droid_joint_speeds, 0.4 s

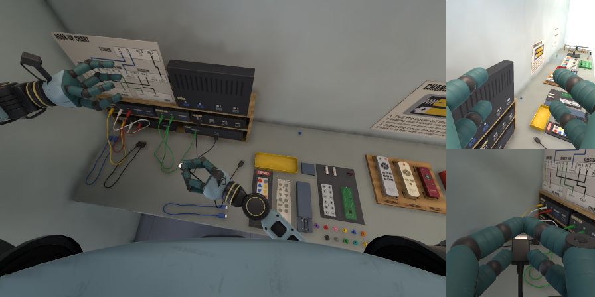R joints -20 16 -41 116 71 -16 17, 334 106 1115, 51 86 -7, 86 -51 -1, 0, tips 19 -3 130, 19 7 131, -19 14 130, -19 -15 131. L joints 122 80 -146 94 -164 -66 -27, 479 271 1306, 29 -96 0, -96 -29 0, 59, tips 19 38 131, 19 -38 131, -19 -38 131, -19 38 131. Torso joints 928. Base. Head 0 60. Camera 119 1 1611, 49 0 -87, 0 -100 0

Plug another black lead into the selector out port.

[-0.21, -0.47, 0.17, -0.11, -0.61, -0.06, 0.17, 1.00, 0.000, 0.000, 0.000, 0.000, 0.000, 0.000, 0.000, 0.000, 0.000, 0.000, 0.000, 0.000, 0.00, -0.01, 0.00, 0.00, 0.01, 0.01, 0.00, 0.46, 0.000, 0.000, 0.000, 0.000, 0.000, 0.000, 0.000, 0.000, 0.000, 0.000, 0.000, 0.000, 0.000, 0.000, 0.000, 0.000, 0.00, 0.00]
